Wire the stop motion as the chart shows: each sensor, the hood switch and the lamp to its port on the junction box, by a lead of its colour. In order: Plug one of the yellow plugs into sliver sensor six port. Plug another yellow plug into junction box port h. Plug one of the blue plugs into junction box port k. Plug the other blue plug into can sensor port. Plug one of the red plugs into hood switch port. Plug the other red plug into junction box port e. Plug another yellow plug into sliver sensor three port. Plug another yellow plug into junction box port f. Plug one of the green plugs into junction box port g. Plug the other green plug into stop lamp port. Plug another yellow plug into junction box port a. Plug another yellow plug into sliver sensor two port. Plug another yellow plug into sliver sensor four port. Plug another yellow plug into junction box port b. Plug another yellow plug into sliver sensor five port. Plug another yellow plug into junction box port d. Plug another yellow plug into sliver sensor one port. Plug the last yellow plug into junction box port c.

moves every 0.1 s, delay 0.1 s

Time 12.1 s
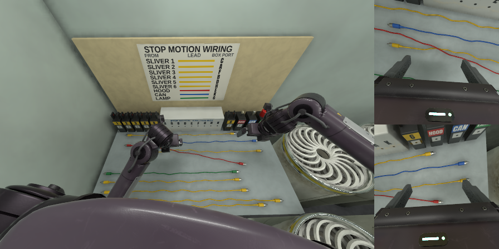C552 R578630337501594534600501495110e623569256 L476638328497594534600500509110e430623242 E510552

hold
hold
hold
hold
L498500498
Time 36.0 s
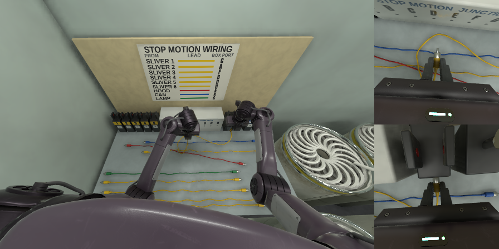C551 R565654364499598521600500502013e565610272 L500647347499597525600500502013e458622264 E510552

R500499503
R500499503
R500499504
hold
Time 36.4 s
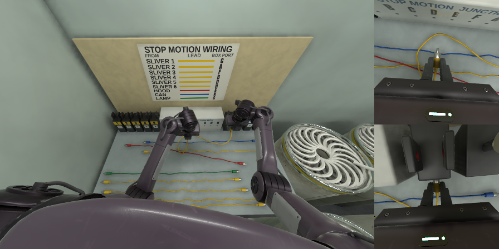C551 R566654365499598520600500501013e566609273 L500648347499597525600500502013e458622265 E510552

R500499503501500501500
hold
R500499503
hold
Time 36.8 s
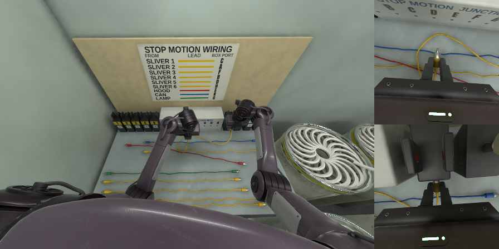C551 R566654366498598520600501501013e566609274 L500648347499597525600500502013e458622265 E510552

hold
R500499503
R500499504
R499499505
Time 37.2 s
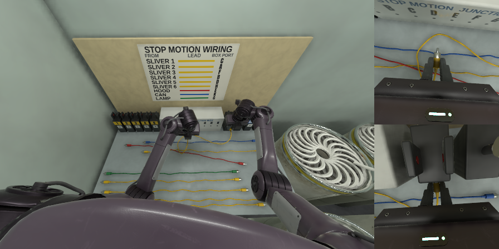C551 R566654366499598520600501501013e566609274 L500648347499597525600500502013e458622265 E510552

hold
R499498504
hold
hold
R499498506
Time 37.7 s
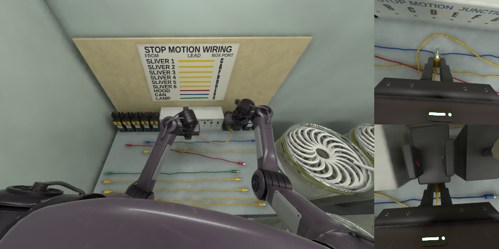C551 R565654367499598520600501502013e566608275 L500648347499597525600500502013e458622265 E510552

R499498507
hold
hold
R499498505
